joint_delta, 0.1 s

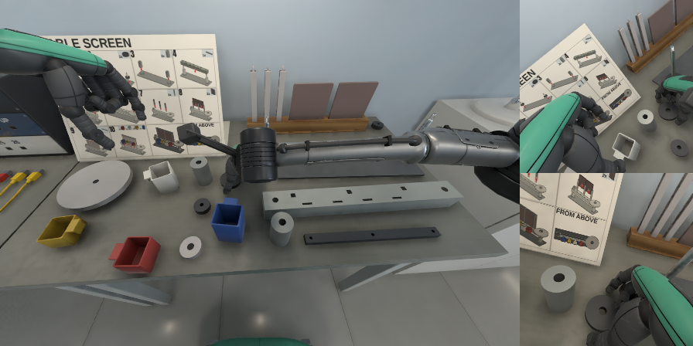R joints 112 26 -96 115 46 -72 113, 542 73 16, 5 37 -93, 99 -14 0, 44, tips 15 6 125, 15 87 126, 6 43 75, -10 40 66, -21 39 60. L joints 107 77 -55 127 89 -82 43, 500 221 192, -2 -14 -99, -99 17 -1, 43, tips 15 -7 124, 15 -87 125, 6 -43 74, -10 -41 66, -21 -39 60. Torso joints 78. Base. Head 0 26. Camera 253 0 350, 67 0 -74, 0 -100 0

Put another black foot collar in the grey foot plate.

R497500498500496501502501i500500500m500500500r500500500l500500500 L500500500500500500500499t501499500i500500500m500501500l500500500
